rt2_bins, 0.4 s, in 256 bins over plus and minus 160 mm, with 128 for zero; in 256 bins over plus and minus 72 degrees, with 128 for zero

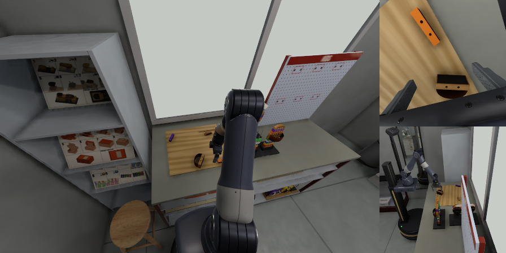R 483 -126 124, 5 6 -100, -97 25 -4, 110. Base. Head -12 43. Camera 22 136 843, 72 -15 -68, -20 -98 0

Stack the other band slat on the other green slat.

0 139 182 110 122 133 100 0 128 128 128 128 128
